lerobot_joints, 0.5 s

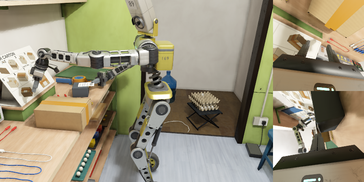R joints -2 53 -33 104 -8 27 137, 419 -152 79, 60 80 0, 0 0 -100, 0. L joints 87 14 -75 30 68 -75 -156, 704 228 192, 37 5 -93, -14 99 0, 56. Torso joints 440. Base. Camera 239 1469 675, -8 -92 -38, -100 9 1
{"right_j1.pos": -2.2, "right_j2.pos": 52.6, "right_j3.pos": -33.3, "right_j4.pos": 103.7, "right_j5.pos": -7.7, "right_j6.pos": 27.0, "right_j7.pos": 137.1, "right_grip.pos": 0, "left_j1.pos": 87.4, "left_j2.pos": 13.6, "left_j3.pos": -74.8, "left_j4.pos": 29.5, "left_j5.pos": 67.5, "left_j6.pos": -74.6, "left_j7.pos": -156.2, "left_grip.pos": 51, "t1.pos": 440.1, "forward.pos": 0.0, "left.pos": 0.0, "turn_left.pos": 0.0}

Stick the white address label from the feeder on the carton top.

{"right_j1.pos": -4.9, "right_j2.pos": 54.2, "right_j3.pos": -31.5, "right_j4.pos": 107.0, "right_j5.pos": -6.6, "right_j6.pos": 25.9, "right_j7.pos": 136.3, "right_grip.pos": 1, "left_j1.pos": 87.5, "left_j2.pos": 13.5, "left_j3.pos": -74.8, "left_j4.pos": 29.5, "left_j5.pos": 67.5, "left_j6.pos": -74.6, "left_j7.pos": -156.2, "left_grip.pos": 51, "t1.pos": 440.1, "forward.pos": 0.3, "left.pos": 0.1, "turn_left.pos": 0.0}
